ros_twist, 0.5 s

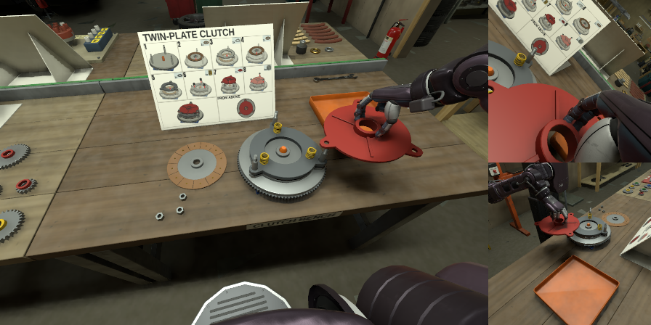R 401 -386 1032, 0 0 -100, 99 12 0, 48, tips 12 9 104, 20 70 105, 5 69 105, -8 36 47, -18 35 43. Base. Head -13 52. Camera 124 -21 1342, 60 -14 -79, -23 -97 0

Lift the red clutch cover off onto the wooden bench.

twist: {linear: {x: -0.040, y: -0.125, z: -0.057}, angular: {x: 0.01, y: 0.00, z: -0.25}}
gripper: {position: 0.033}
thumb: {thumb_x: 0.000, thumb_y: 0.004, thumb_z: 0.000}
index: {index_x: 0.000, index_y: 0.000, index_z: 0.000}
middle: {middle_x: 0.000, middle_y: 0.000, middle_z: 0.000}
ring: {ring_x: 0.000, ring_y: 0.000, ring_z: 0.000}
little: {little_x: 0.000, little_y: 0.000, little_z: 0.000}
cmd_vel: {linear: {x: 0.000, y: 0.000}, angular: {z: 0.000}}
head: {pan: 0.00, tilt: 0.00}
